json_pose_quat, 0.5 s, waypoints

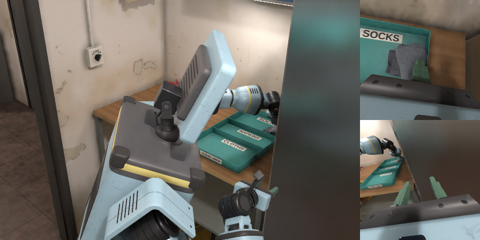R 406 31 185, 64 72 -27, 74 -67 0, 50. L 657 650 59, 43 36 -83, 64 -77 0, 0. Base. Camera 77 -955 969, 4 88 -47, 100 -5 0
{"right": {"position": [0.406, 0.031, 0.185], "rotation": [0.247, -0.726, -0.325, -0.553], "gripper": 0.050}, "left": {"position": [0.657, 0.650, 0.059], "rotation": [0.102, -0.898, -0.326, -0.277], "gripper": 0.000}, "base": [0.000, 0.000, 0.000]}

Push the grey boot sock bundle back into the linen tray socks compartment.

{"left": {"position": [0.642, 0.665, 0.047]}}
